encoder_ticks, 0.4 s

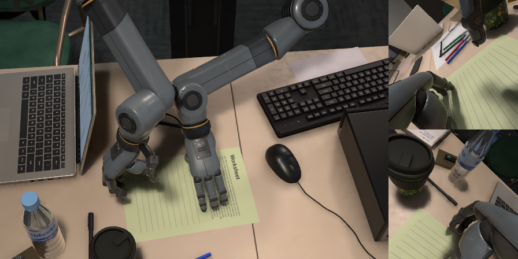R joints 99 35 -126 75 109 -58 131, 659 -168 86, -5 37 -93, 15 -91 -38, 59, tips 17 9 124, 27 84 125, 6 85 125, -16 85 121. L joints 49 12 -69 69 13 -78 86, 623 -25 16, -1 8 -100, -97 -26 -1, 96, tips 17 13 122, 29 -106 123, 6 -107 125, -18 -107 121. Torso joints 632. Camera 1333 -57 1202, -59 1 -81, 2 100 0
3179,2441,616,2901,3287,1392,3542,59,17,9,124,27,84,125,6,85,125,-16,85,121,2611,2186,1263,2838,2192,1155,3024,96,17,13,122,29,-106,123,6,-107,125,-18,-107,121,632

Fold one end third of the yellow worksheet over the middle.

3177,2440,617,2897,3288,1391,3540,60,17,8,124,27,85,125,6,84,125,-16,85,121,2609,2181,1260,2825,2190,1165,3026,96,17,12,122,29,-106,123,6,-107,125,-18,-105,121,631
